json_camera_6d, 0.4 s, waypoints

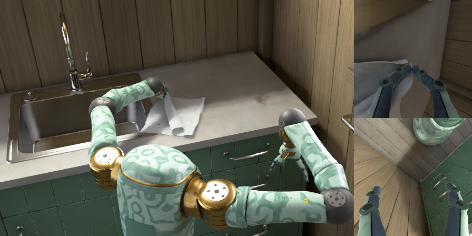R 308 154 1377, 7 85 52, -86 -21 47, 83, tips 0 -50 96, 0 49 97. L -51 -100 1935, 19 7 98, 6 -100 6, 0, tips 0 3 98, 0 -7 98. Camera 1856, -7 -85 -52
{"right": {"position": [0.308, 0.154, 1.377], "rotation": [-0.510, 0.478, -0.715, -0.857, -0.213, 0.469], "gripper": 0.083, "thumb": [0.000, -0.050, 0.096], "index": [0.000, 0.049, 0.097]}, "left": {"position": [-0.051, -0.100, 1.935], "rotation": [-0.980, -0.047, 0.195, 0.060, -0.996, 0.061], "gripper": 0.000, "thumb": [0.000, 0.003, 0.098], "index": [0.000, -0.007, 0.098]}}

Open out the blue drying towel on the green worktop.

{"right": {"position": [0.308, 0.154, 1.376], "rotation": [-0.510, 0.478, -0.715, -0.857, -0.214, 0.468], "gripper": 0.083, "thumb": [0.000, -0.049, 0.096], "index": [0.000, 0.049, 0.097]}, "left": {"position": [-0.061, -0.092, 1.943], "rotation": [-0.984, -0.034, 0.173, 0.045, -0.997, 0.065], "gripper": 0.000, "thumb": [0.000, -0.012, 0.089], "index": [0.000, 0.015, 0.086]}}
